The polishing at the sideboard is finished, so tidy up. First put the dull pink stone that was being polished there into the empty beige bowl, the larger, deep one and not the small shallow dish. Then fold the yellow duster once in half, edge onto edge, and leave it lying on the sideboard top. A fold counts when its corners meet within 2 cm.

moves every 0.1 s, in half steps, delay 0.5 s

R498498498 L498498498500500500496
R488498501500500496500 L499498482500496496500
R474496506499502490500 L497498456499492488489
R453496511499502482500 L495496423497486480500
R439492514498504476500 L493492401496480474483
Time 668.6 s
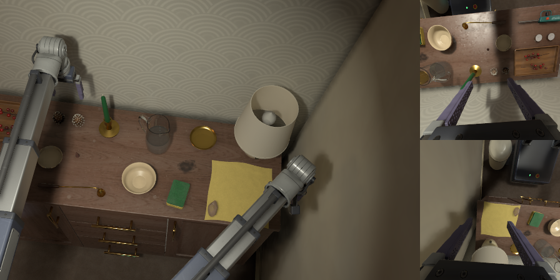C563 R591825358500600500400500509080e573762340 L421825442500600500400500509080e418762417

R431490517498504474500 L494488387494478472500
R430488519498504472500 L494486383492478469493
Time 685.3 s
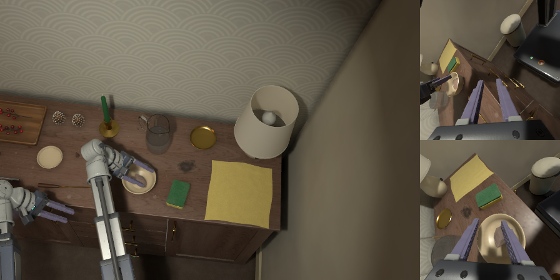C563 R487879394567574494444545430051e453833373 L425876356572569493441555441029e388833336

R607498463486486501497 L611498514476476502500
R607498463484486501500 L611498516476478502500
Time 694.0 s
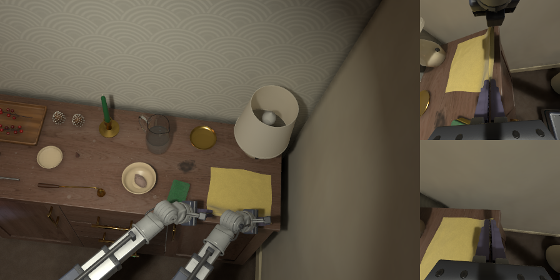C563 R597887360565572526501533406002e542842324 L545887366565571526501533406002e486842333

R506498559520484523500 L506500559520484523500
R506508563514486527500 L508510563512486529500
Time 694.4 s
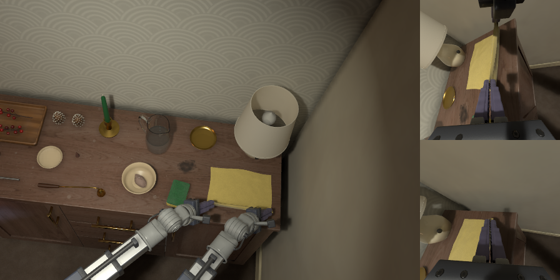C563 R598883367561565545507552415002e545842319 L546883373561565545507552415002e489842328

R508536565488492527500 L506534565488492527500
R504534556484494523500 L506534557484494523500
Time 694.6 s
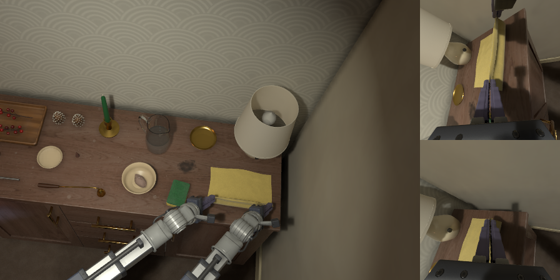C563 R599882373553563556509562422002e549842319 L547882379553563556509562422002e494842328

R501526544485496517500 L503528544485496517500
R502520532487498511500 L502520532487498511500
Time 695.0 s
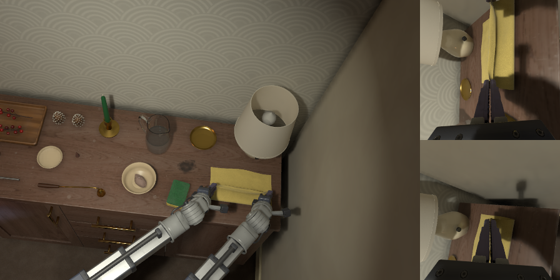C563 R600886387534570563501566425002e562842329 L549886392534570563502566425002e507842338

hold
hold
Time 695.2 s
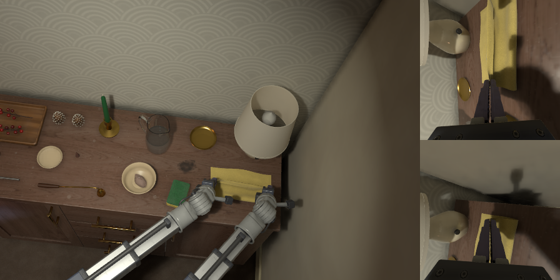C563 R601890393527576559498562422002e567842337 L549890398527576559498562422002e513842345

R498496498 L498498500
hold
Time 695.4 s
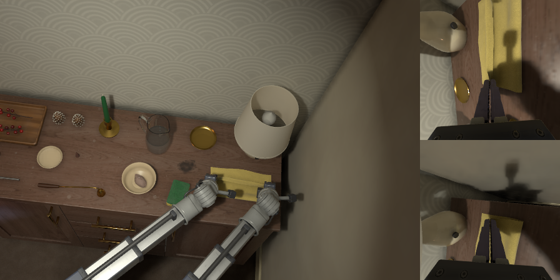C563 R602892396523580556496558419002e570842343 L550892402523580556496558419002e516842351

hold
R496496500
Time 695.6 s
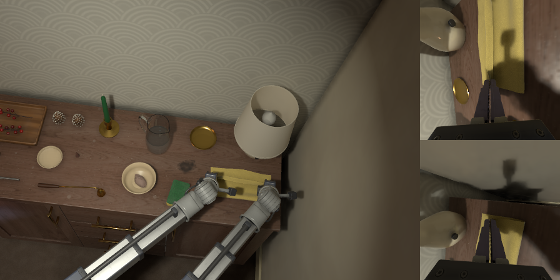C563 R601893397522580555496557418002e571842344 L550893403522580555496557418002e516842352

hold
R496496500
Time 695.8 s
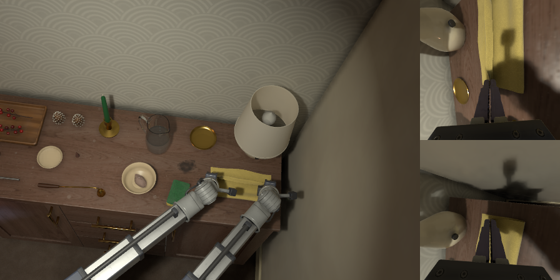C563 R602893397522580555495557418002e571842344 L550893403522580555496557418002e517842352

hold
hold
R497504514494500504500 L499506514494500504500
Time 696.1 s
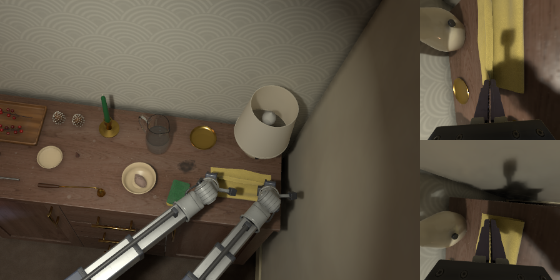C563 R602893397522580555496557418002e571842344 L550893403522580555496557418002e517842352

R498510526490500505513 L500512526488500505513
R500510522490500503500 L500510524
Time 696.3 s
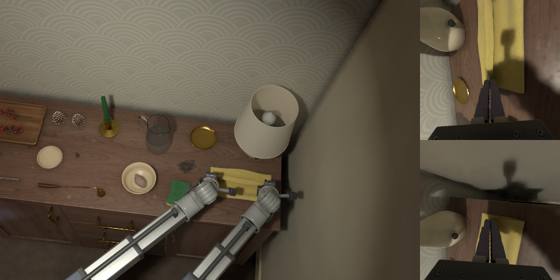C563 R601893397522580555496558418002e571842344 L550893403522580555496557418002e517842352

R499504508
hold
L498496498
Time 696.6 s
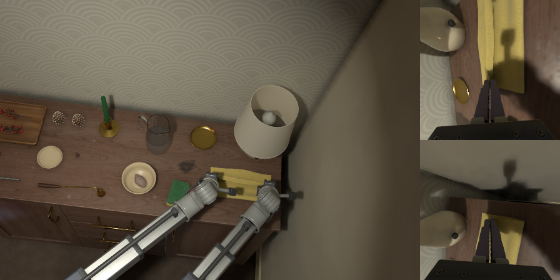C563 R601893397522580555496558418002e570842344 L550893403522580555496557418002e517842352

hold
hold
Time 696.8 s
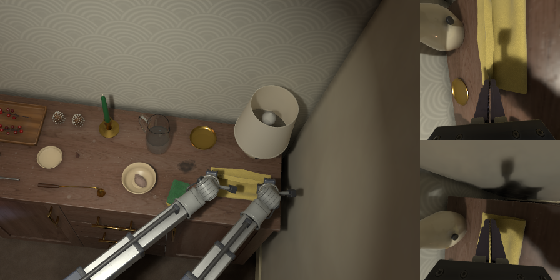C563 R601894400521582553495555416002e572842348 L550894405521583552494554416002e518842356

hold
hold
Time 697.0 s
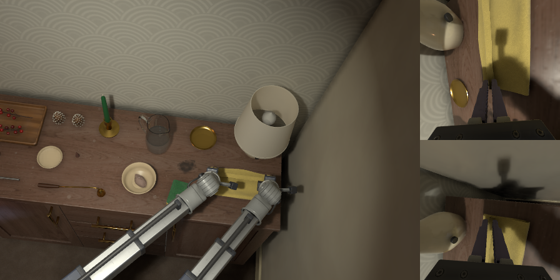C563 R601895401521584551494553415015e572842350 L550895407520584551494553415012e519842358

hold
hold
hold
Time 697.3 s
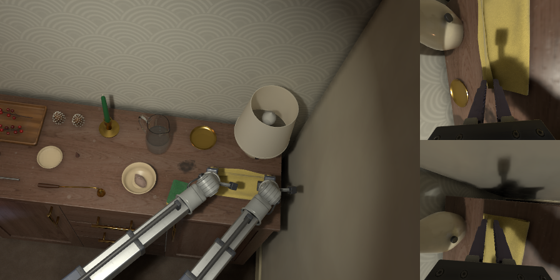C563 R601895401520584551494553415015e572842350 L550895406520584551494553415015e519842358

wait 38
R498496502 L498498502
R499496510500500502500 L497498510500500502500
R503498520500498504500 L499498520
R504498526502498504500 L500498528502498504500
R504498528502498504500 L500500530502498504500
R504498528502500504500 L498498530502498504500
R504498528502500504500 L496498528500498504500
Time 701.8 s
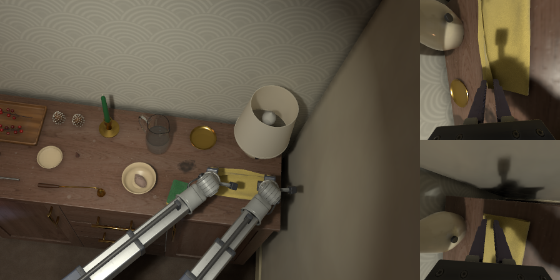C563 R601895401521584551494553415015e572842350 L550895406520584551494553415015e519842358

R503500520498500504500 L499502520498500504500
R501504510494498504500 L499504510494500504500
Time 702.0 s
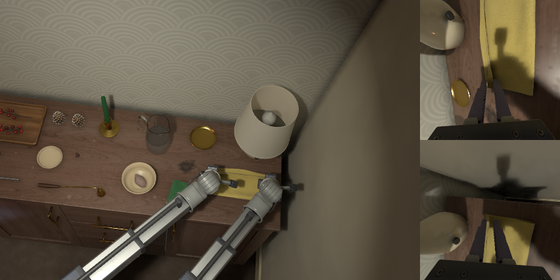C563 R602895403519584551494553415015e573842352 L550895409519584551494552415015e519842360

R500504504 L498504504
R498498500 L498500502
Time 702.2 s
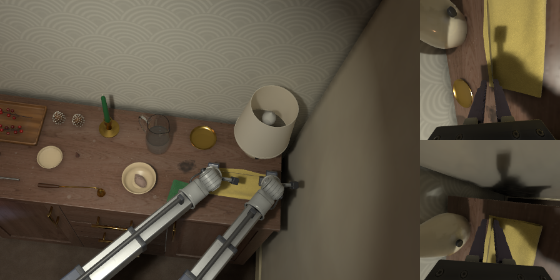C563 R602895406517584551494553415015e575842354 L550895412517584551494553415015e521842363

R498484498510500497500 L498486500510500497500
R498470498521500493500 L498470498521500493500
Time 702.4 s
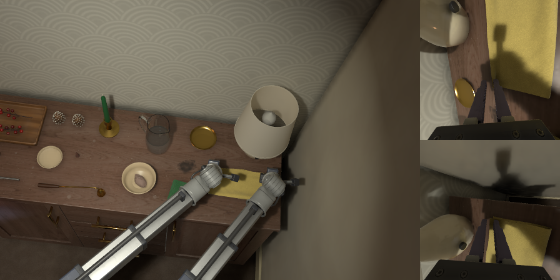C563 R603895409516584552493553416015e576842357 L550895414516584551493553415015e521842365

R497462490525502488500 L497462488527500488500
R493460479523504484503 L494460477523502484503
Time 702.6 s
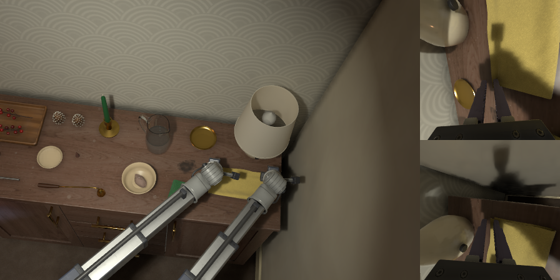C563 R603896410514586549493551414015e578842359 L550896416515586549493551414015e522842367

R489460463518506477500 L489462463517506479500
R486462447512508473505 L486464449512508473505
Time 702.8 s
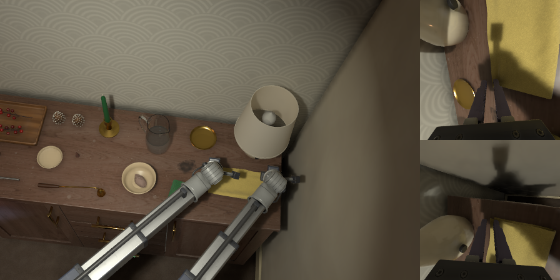C563 R603896410514586550493551414015e578842360 L550896416515586549493551414015e523842368

R482468439504510470500 L484468441506510468500
R482474437498512468503 L484474437500512468507
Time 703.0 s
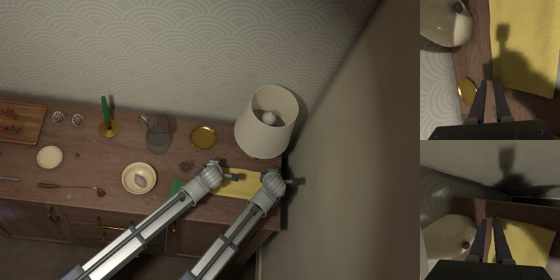C563 R603893410517581557494558419015e577842356 L550893416517581556494558419015e521842365

R482478439494512468500 L482480437494514470500
R484482439490514469503 L482482437488514469500
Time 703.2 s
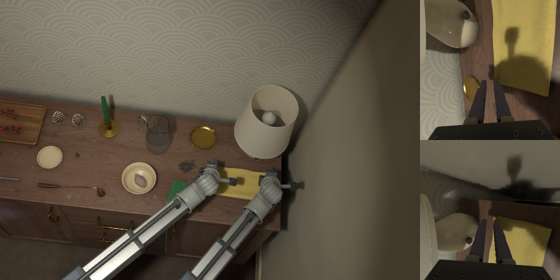C563 R603889407523575562497565424015e573842351 L550889413522575562497564423015e518842359

R484486439486514473500 L484484439486514471500
R484486437482516475500 L484486439484514473505
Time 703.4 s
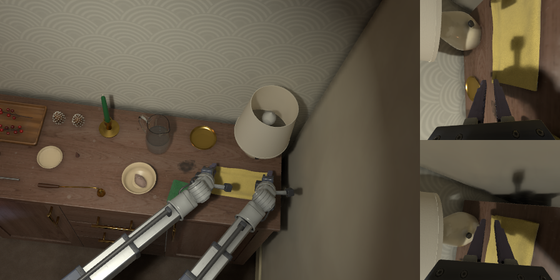C563 R601886402532570564501567426020e567842344 L548886407531570564501567426018e512842353

R482488437480516477500 L484488439480516477500
R482488439478516476504 L484490439477516478500
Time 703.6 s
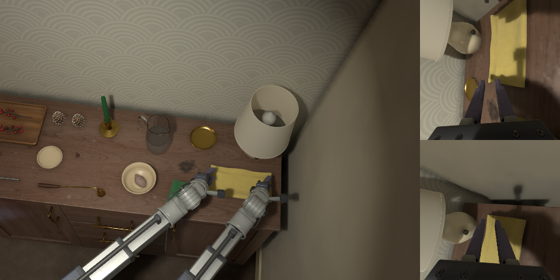C563 R600884395542567562505566425022e559842338 L547884401541567562505566425022e504842347

R486490445479514481500 L484492445477514480500
R487490451479512484500 L485492451479514483503
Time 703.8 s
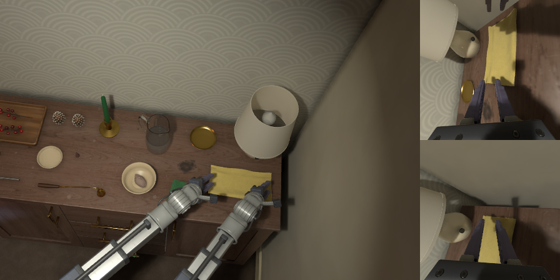C563 R598882389551564557508562422025e552842334 L545882395551564557509562422022e497842343

R489494459483510487500 L489494459483512487500
R492494467485510491500 L492496467487508491500
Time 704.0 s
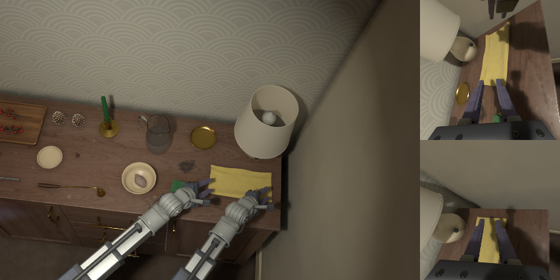C563 R597881383560563550509557418025e546842331 L544881388560562551510557418027e490842340

R495496482 L495496480492504495500
L497496492496502498500
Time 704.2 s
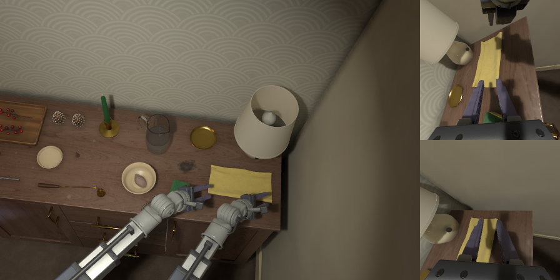C563 R595881378565562544509551415029e541842329 L543881384565562544509551415027e484842338

L498498500
hold
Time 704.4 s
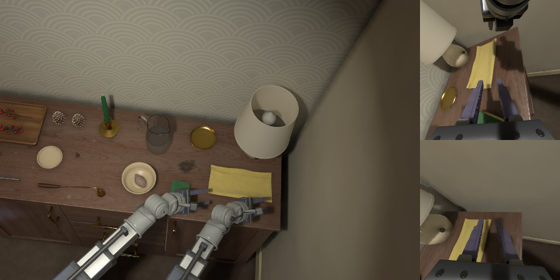C563 R594880372572560535508543410029e537842328 L541880377572560535508543410030e480842338

hold
hold
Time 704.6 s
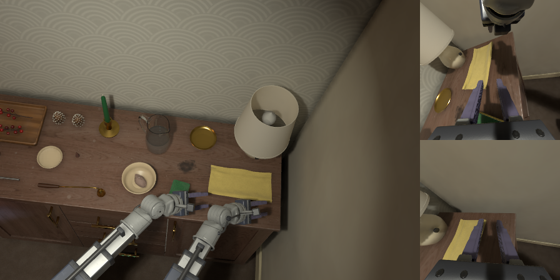C563 R593879369575559530506539408029e534842328 L541880374574560531507539408030e477842337

hold
hold
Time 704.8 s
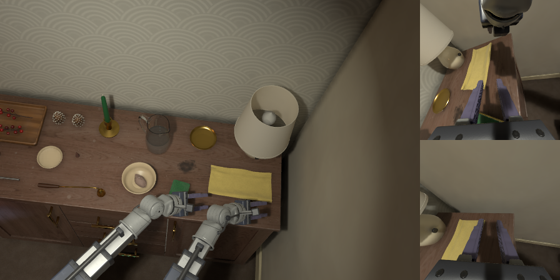C563 R593879368575559530506538408029e534842328 L540879374575560530507538408030e477842337

R498498502
hold
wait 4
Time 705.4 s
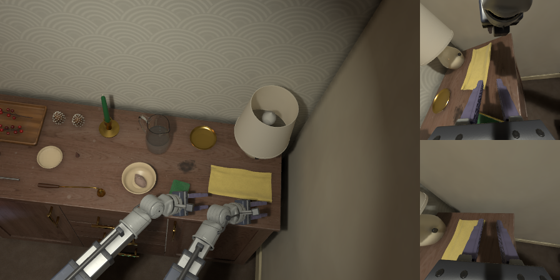C563 R593879368575560530506538408029e534842328 L541879374575560530507538408030e477842337

hold
hold
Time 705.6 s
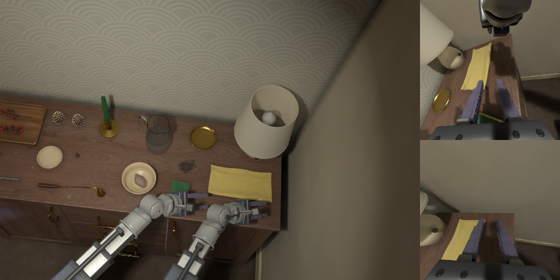C563 R593879369575560530506538408029e534842328 L541879374575560530507538408030e477842337

hold
hold
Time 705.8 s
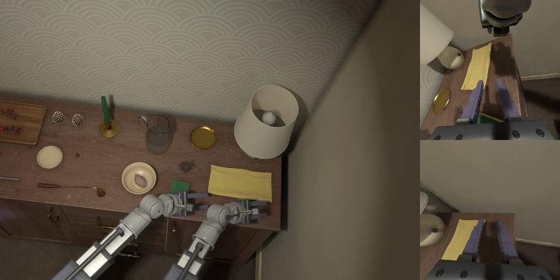C563 R593879369575560530506538408029e534842328 L541879374575560530507538408030e477842337

hold
hold
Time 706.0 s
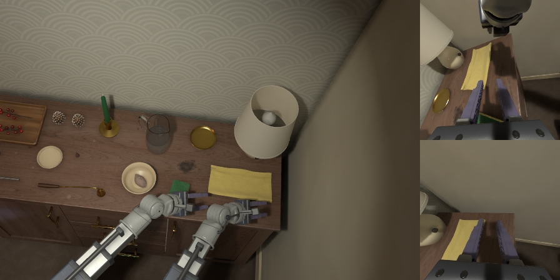C563 R593879369575560530506538408029e534842328 L541879374575560530507538408030e477842337

hold
hold
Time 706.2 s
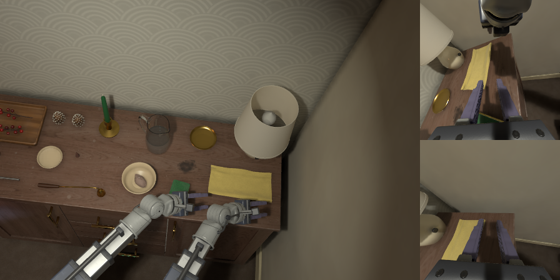C563 R593879369575560530506538408029e534842328 L541879374575560530507538408030e477842337

done
